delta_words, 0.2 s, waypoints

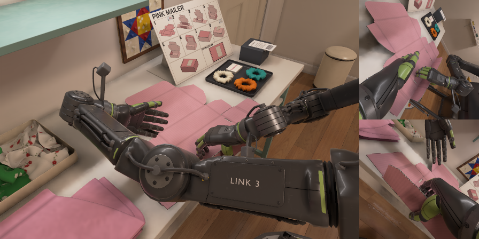R 98 582 516, -9 99 4, -89 -10 45, 60, tips 16 5 125, 21 80 125, 4 80 125, -12 74 122, -27 76 109. L -32 446 515, 94 20 -27, -11 -56 -82, 29, tips 55 -104 74, 27 -142 99, 4 -153 102, -18 -145 97, -40 -121 88. Base. Camera 596, 0 64 77, 100 0 0

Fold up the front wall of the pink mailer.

R right 3 down 10 tipnear 1 tipright 2 close 2t499500500i500497500m500498501r500500500l500500500 L right 2 down 6 near 6 tipaway 2 cw 4 tipleft 2 close 1t500500500i500499498m500500500r500500500l500501500 B500500500
